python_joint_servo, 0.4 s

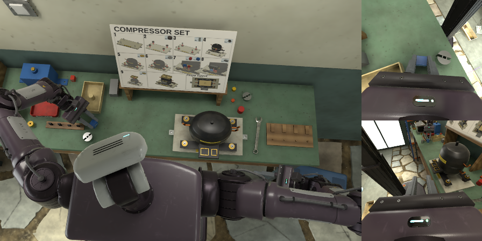R joints 22 110 -97 107 6 67 -157, 175 -368 190, 19 90 -40, 98 -21 0, 24. L joints 82 45 -145 68 -22 55 -169, 402 299 32, -31 -59 -74, -89 46 1, 27. Torso joints 882. Base. Camera -10 -103 1339, 32 2 -95, 5 -100 0
right.servo_j([0.376, 1.922, -1.701, 1.866, 0.109, 1.169, -2.747])
right.gripper.move(0.024)
left.servo_j([1.433, 0.786, -2.537, 1.188, -0.388, 0.963, -2.944])
left.gripper.move(0.027)
torso.move(0.882)
base.move(0.000, 0.000, 0.000)

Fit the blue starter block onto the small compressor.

right.servo_j([0.375, 1.925, -1.701, 1.868, 0.109, 1.170, -2.748])
left.servo_j([1.557, 0.929, -2.491, 1.424, -0.469, 0.829, -2.877])
left.gripper.move(0.000)
